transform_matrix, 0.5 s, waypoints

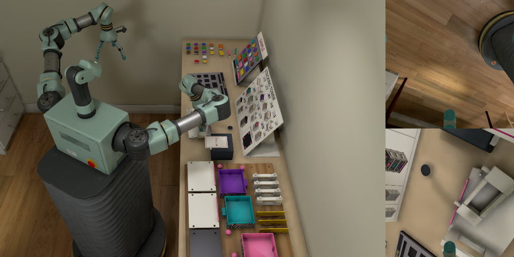R 553 -283 132, 19 -45 -87, -33 81 -49, 142, tips 0 -87 144, 75 44 144, -75 43 144. L 561 329 307, 0 0 -100, 0 -100 0, 142, tips 0 82 147, 71 -41 147, -71 -41 147. Base. Camera -588 -769 1391, 60 31 -74, 48 -88 2
right matrix: -0.926 -0.329 0.188 0.553 -0.379 0.806 -0.454 -0.283 -0.002 -0.491 -0.871 0.132; gripper: 0.142; thumb: 0.000 -0.087 0.144; index: 0.075 0.044 0.144; middle: -0.075 0.043 0.144
left matrix: 1.000 0.001 -0.003 0.561 0.001 -1.000 -0.001 0.329 -0.003 0.001 -1.000 0.307; gripper: 0.142; thumb: 0.000 0.082 0.147; index: 0.071 -0.041 0.147; middle: -0.071 -0.041 0.147
base: 0.000 0.000 0.000

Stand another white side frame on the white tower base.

right matrix: -0.938 -0.347 -0.009 0.563 -0.347 0.937 0.032 -0.292 -0.003 0.034 -0.999 0.063; middle: -0.076 0.044 0.144
left matrix: 1.000 0.001 -0.002 0.561 0.001 -1.000 0.000 0.329 -0.002 0.000 -1.000 0.308
